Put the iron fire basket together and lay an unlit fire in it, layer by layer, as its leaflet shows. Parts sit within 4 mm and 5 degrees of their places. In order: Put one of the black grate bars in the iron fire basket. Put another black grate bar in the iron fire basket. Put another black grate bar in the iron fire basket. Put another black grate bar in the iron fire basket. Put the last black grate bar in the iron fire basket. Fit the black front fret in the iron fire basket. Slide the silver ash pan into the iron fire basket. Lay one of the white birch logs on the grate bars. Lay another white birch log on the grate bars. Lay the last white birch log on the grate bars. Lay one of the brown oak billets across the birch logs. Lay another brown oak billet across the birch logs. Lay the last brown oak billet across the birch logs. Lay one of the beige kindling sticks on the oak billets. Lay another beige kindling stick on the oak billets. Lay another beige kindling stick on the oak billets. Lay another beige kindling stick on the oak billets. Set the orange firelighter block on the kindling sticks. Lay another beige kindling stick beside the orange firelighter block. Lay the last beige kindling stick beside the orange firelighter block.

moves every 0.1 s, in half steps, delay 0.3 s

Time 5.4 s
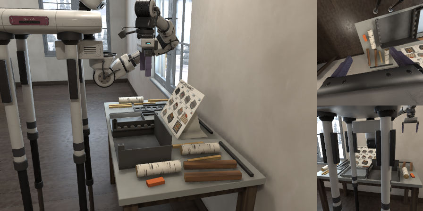C518 R489548493500600500477500597110e512522574

hold
R517518507500492500500
R537538516500484500500
R559558525500476500500
R573568529500470500460
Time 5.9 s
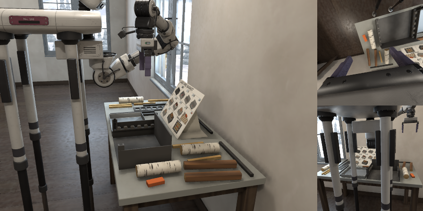C518 R489548493500600500476500597110e512522574

R580574531500468500460
R584574532500468500460
R584574532500466500500
R584574532500466500460
R582574532501466498460
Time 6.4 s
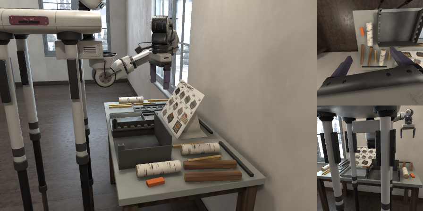C518 R505564500500600500455500589110e514530585

R581572529501468498460
R582572527501468498460
R582572527498466499460
R583574528498466499469
R583576528500468500500
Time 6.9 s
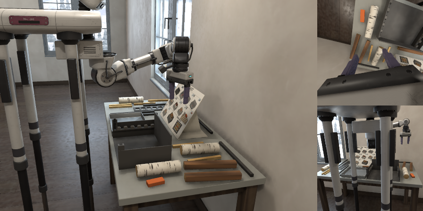C518 R526582508500600500431500572066e514540595

R584578526501468498500
R585580524501468498500
R587578525501466498500
R584576526500466500500
R583574528498468499500
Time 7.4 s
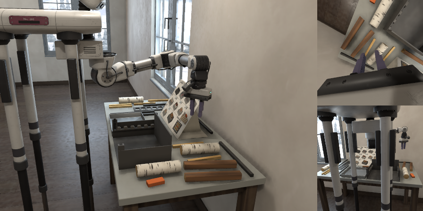C518 R547601515500600500413500550028e514549599

R582572532501468498500
R584574532501468498500
R585576530501466498500
R586580527499466497500
R587580525499466497500
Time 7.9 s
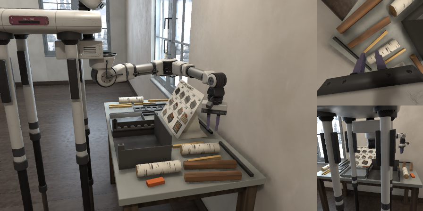C518 R568621523499600500403499523028e516559597

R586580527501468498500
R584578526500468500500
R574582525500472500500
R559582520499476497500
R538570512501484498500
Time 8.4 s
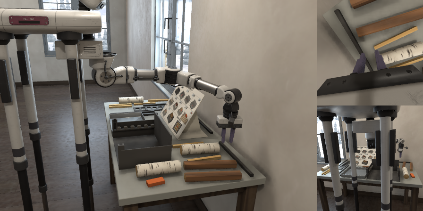C518 R589641530500600500400500494028e520570589

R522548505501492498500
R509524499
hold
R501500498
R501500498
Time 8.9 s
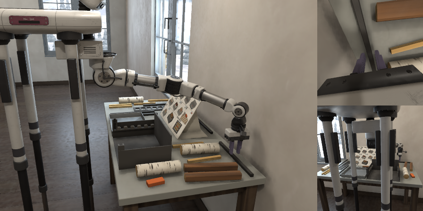C518 R600658535499600500402499478028e522580575

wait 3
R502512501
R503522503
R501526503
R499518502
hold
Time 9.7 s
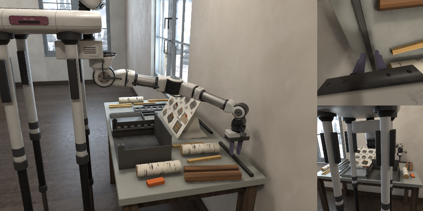C518 R600658534500600500402500479028e522581575

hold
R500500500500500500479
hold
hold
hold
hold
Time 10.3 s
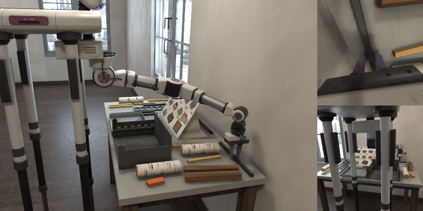C518 R600662535500600500402500479028e521583574

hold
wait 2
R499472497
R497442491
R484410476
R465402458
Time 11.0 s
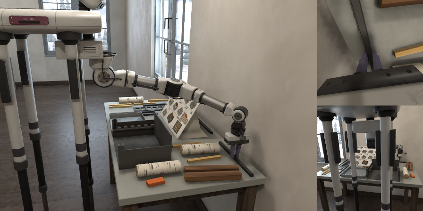C518 R600662535500600500402500479016e522583574

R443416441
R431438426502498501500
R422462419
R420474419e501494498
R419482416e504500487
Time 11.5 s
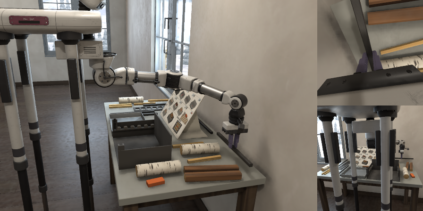C518 R592644525500600500402500478016e522573580

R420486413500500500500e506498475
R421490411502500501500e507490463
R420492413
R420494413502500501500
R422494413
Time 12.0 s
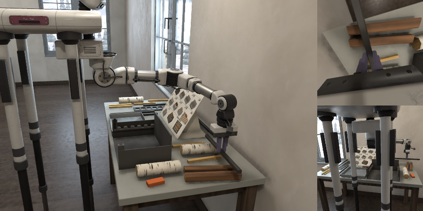C518 R573639504500600502403500477016e522570578

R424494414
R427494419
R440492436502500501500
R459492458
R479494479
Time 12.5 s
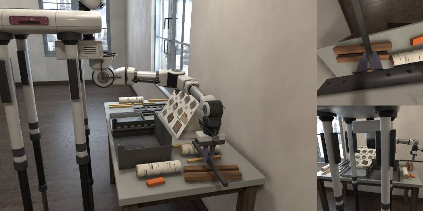C518 R553638482500600503403501477016e524569566

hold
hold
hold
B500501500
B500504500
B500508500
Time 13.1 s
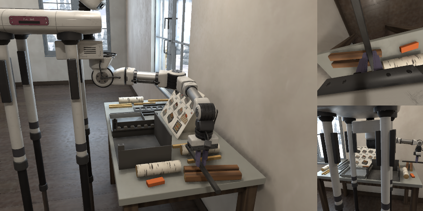C518 R546638474500600504403501477016e524569559

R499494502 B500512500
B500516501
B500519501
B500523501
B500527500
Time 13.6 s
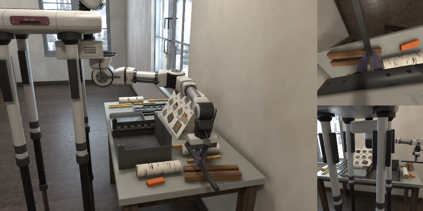C518 R545638478499600504403500477016e523569561

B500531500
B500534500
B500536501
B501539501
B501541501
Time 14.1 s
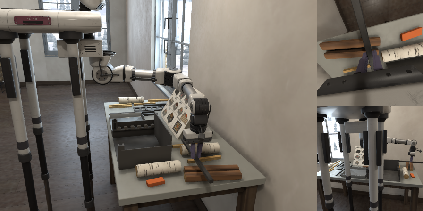C518 R543638491499600504403500476016e520569574

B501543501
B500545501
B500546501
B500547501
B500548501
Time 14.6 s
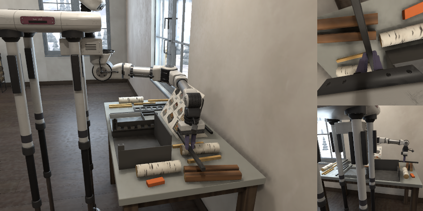C518 R538638511499600504403500476016e516569593

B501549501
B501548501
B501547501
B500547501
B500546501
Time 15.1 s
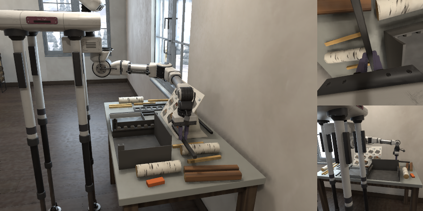C518 R533638535500600504403501476016e510569617

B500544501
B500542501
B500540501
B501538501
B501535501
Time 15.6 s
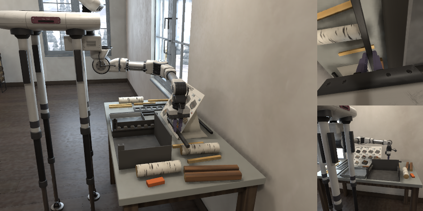C518 R528637558500600504403501475016e505569640

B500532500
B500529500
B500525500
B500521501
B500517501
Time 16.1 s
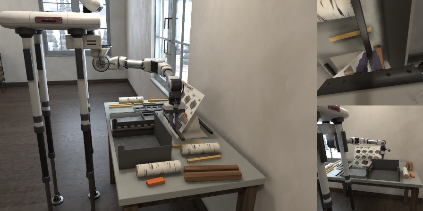C518 R524638576499600504403500475016e500569659

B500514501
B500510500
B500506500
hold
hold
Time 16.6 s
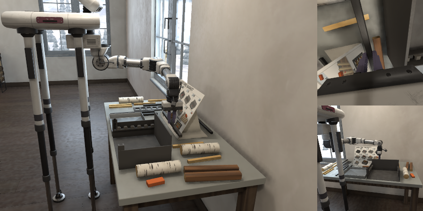C518 R521638585499600504403500475016e498569669

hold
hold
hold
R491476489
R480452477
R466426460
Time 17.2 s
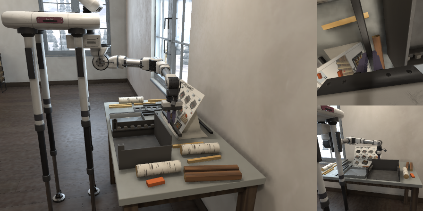C518 R521638586499600504403500475016e498569670

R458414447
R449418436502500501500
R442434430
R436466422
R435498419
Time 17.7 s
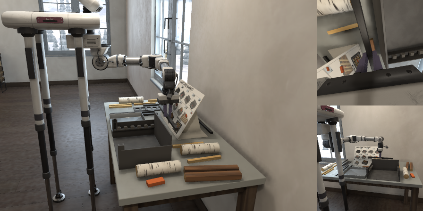C518 R514623578499600504403501475016e497563665

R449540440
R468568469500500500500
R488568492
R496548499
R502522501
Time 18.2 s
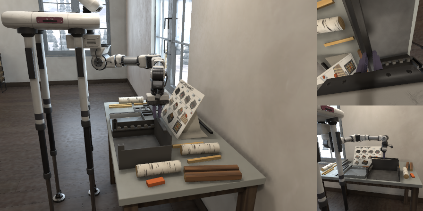C518 R500623560499600505403501475016e494560648

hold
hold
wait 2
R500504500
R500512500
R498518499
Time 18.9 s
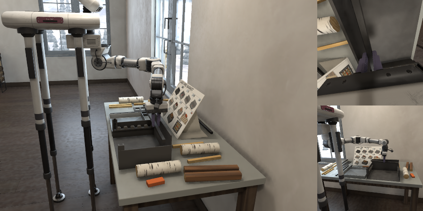C518 R500632560499600505403500475016e494566646

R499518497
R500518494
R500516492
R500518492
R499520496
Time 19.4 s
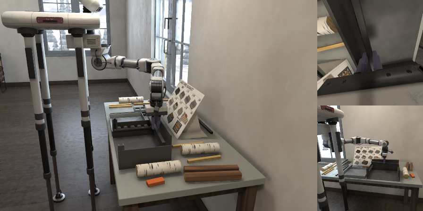C518 R499636559499600505403500475016e494568646

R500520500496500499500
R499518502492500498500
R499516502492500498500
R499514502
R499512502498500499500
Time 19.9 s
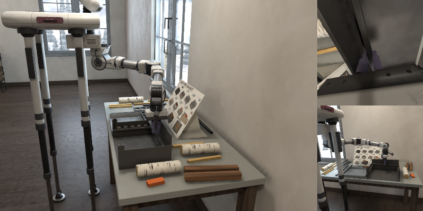C518 R500642558500600504403501475016e493571645

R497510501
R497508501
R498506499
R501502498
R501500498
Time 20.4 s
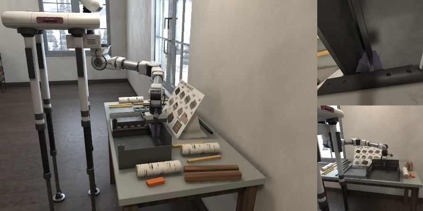C518 R499646559501600501403501475016e494573647

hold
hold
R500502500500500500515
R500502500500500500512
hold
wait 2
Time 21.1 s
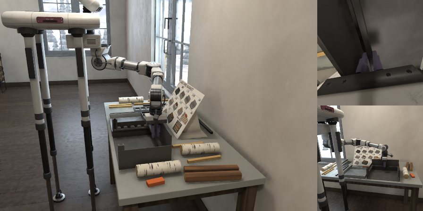C518 R500647558500600501403501475016e494574647

hold
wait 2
R499472502
R499440504
R498404506
R500392513500498500500
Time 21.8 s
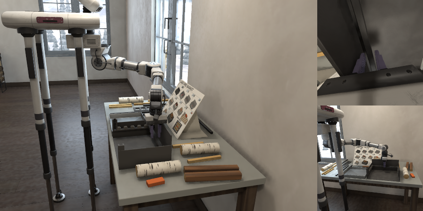C518 R500648558500600501403501475028e494574647

R503400537499492502500
R508426569499484502500e514466569
R510460597500476500500e515486599
R509484612500472500500e511494612
R511498619502470501500
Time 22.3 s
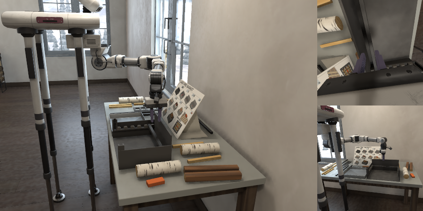C518 R500625564500600500404500472028e495563652

R513500619502470501500
R511498621501470503500
R508498622501470503500
R508502622502470501500
R509506620500470500500
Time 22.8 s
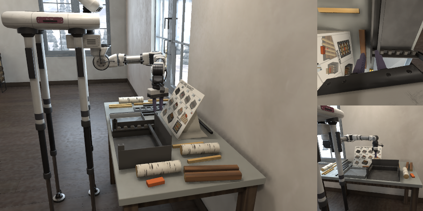C518 R502621592501600500414501449028e497560679

R510508618500470500500
R508508617500470500500
R508508617502472501500e446504601
R508508617502472501500e441510595
R510510616501472503500e436508591
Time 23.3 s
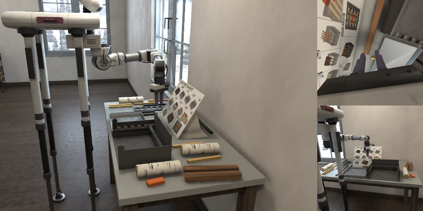C518 R504622622501600500430500429028e489559708

R510512616500470500500
R510516618500470500500
R510512618500470500500
R511512619502472501500
R511512621502472501500
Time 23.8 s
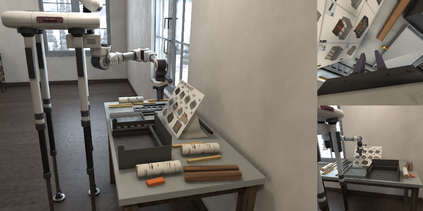C518 R506624651500600500450500413028e474560733

R510510622502470501500
R508510622500470500500e416506549
R510516618500472500500e422512541
R512522617500472500500e429516534
R510528618502472501500
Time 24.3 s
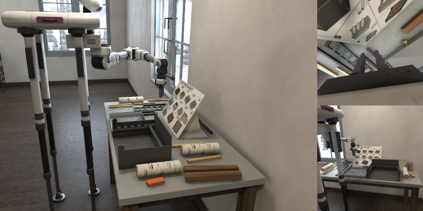C518 R508627682500600500474500403028e453560750

R505536619502472501500
R505544619500472500500
R511548619500472500500
R511554612500474500500
R508558603503474499500
